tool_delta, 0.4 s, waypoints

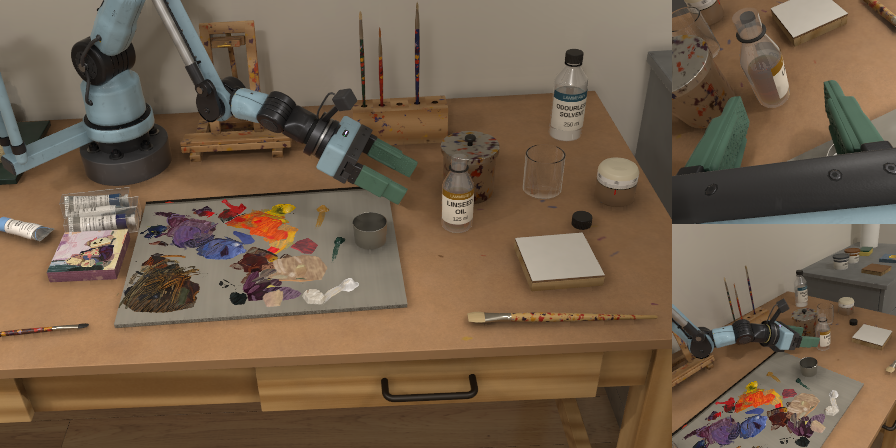R 62 664 1046, 86 45 -25, -27 0 -96, 67. Camera 753, -3 58 82, 100 6 0

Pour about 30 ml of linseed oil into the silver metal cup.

R500479521496512502500
